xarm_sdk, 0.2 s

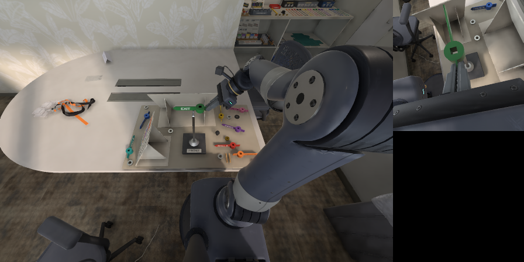R 414 99 364, 0 64 -77, 100 0 0, 2. Base. Head 0 56. Camera 12 153 778, 56 0 -83, 0 -100 0
arm.set_servo_cartesian([413.8, 99.2, 363.8, 180.0, -40.0, 90.0])
arm.set_gripper_position(13)
base.move(0.0, 0.0, 0.0)
head.move(-0.1, 56.1)

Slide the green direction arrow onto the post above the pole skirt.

arm.set_servo_cartesian([418.6, 115.8, 363.2, 180.0, -40.1, 90.0])
arm.set_gripper_position(2)
base.move(0.0, -0.1, 0.0)
